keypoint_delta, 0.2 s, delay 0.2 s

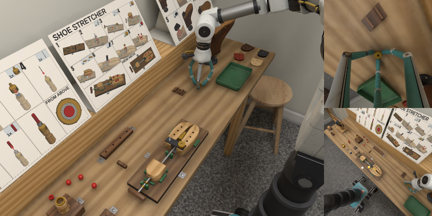R 172 822 1016, 0 100 0, 24 0 97, 27, tips 0 -19 200, 17 10 199, -18 10 199. Base. Camera 835, 0 69 72, 100 0 0

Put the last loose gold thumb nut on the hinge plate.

R500500500505500520495500480t500511498i489493497m511493497
